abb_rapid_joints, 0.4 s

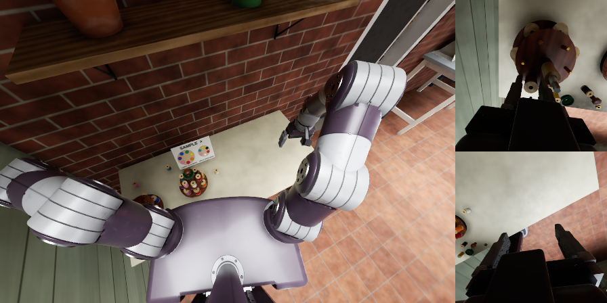R joints 25 14 28 102 0 36 -25, 385 -339 1132, 0 0 -100, 0 -100 0, 94. L joints 64 21 66 92 12 1 -56, 173 421 937, 0 0 -100, 35 -94 0, 35. Torso joints 883. Base. Camera 8 -6 1743, 51 -5 -86, -10 -100 0
T_ROB_R: MoveAbsJ [24.9,14.4,27.8,102.1,0.0,35.8,-24.9], vmax, fine, tool0;
T_ROB_R: g_MoveTo 94.0;
T_ROB_L: MoveAbsJ [64.4,20.6,65.8,92.2,12.4,1.4,-56.4], vmax, fine, tool0;
T_ROB_L: g_MoveTo 34.8;
Set_torso [883.5];
Set_base [0.0,0.0,0.0];

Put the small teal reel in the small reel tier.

T_ROB_L: MoveAbsJ [61.9,21.6,49.7,109.6,4.6,0.9,-46.8], vmax, fine, tool0;
T_ROB_L: g_MoveTo 39.8;
Set_base [0.3,0.0,0.0];
